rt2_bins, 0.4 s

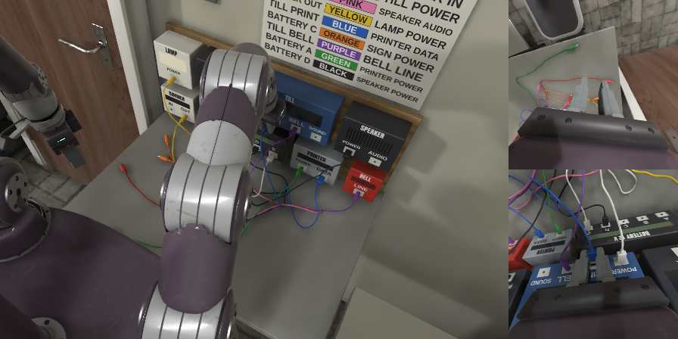R 611 -33 199, 38 0 -93, -1 100 0, 16. L 273 286 212, 11 -6 -99, 42 91 0, 23. Base. Camera -50 -307 896, 57 26 -78, 48 -88 6

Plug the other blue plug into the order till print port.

0 134 124 127 128 131 128 255 128 128 128 128 128 128 193 128 128 128
